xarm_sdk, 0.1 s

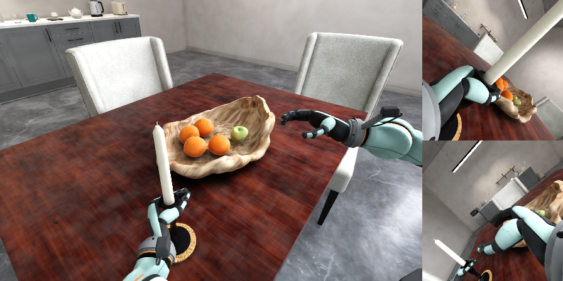R 439 211 250, -31 95 0, 95 31 4, 55, tips 13 5 105, 18 73 105, 3 73 105. L 371 463 131, 71 -71 2, -71 -71 3, 0, tips 12 -33 104, 17 -41 105, 3 -39 104. Camera 39 430 496, 82 -7 -56, -8 -100 0
right.set_servo_cartesian([439.4, 210.6, 249.6, 83.6, -87.7, -155.6])
right.set_gripper_position(580)
right.move_thumb(12.6, 5.3, 104.8)
right.move_index(17.8, 73.0, 105.4)
right.move_middle(3.3, 72.8, 105.1)
left.set_servo_cartesian([370.7, 462.6, 130.8, 54.2, -87.9, 80.9])
left.set_gripper_position(0)
left.move_thumb(11.6, -33.1, 103.7)
left.move_index(16.8, -41.2, 105.1)
left.move_middle(3.3, -39.4, 104.2)

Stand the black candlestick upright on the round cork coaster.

right.set_servo_cartesian([439.5, 211.0, 249.5, 84.2, -87.7, -156.2])
right.set_gripper_position(583)
right.move_thumb(12.7, 4.6, 104.7)
right.move_index(17.7, 73.5, 105.4)
right.move_middle(3.3, 73.0, 105.2)
left.set_servo_cartesian([369.3, 463.6, 129.5, 55.2, -87.7, 80.0])
left.set_gripper_position(2)
left.move_thumb(11.6, -32.5, 103.7)
left.move_index(15.7, -43.1, 105.1)
left.move_middle(3.3, -41.9, 104.1)
